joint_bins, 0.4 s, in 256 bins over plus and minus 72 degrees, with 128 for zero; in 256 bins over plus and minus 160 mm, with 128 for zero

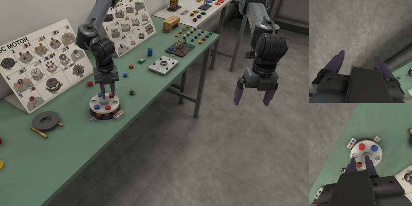R joints 4 22 3 75 -67 -66 46, 399 -364 112, 0 0 -100, 25 -97 0, 30. L joints 25 -4 -8 69 3 -94 6, 570 169 228, 0 0 -100, 0 -100 0, 94. Torso joints 693. Base. Camera 1244 -185 788, -76 2 -65, 0 100 3

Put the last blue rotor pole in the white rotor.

106 132 129 151 126 132 128 102 128 128 128 128 128 128 128 255 128 128 128 128
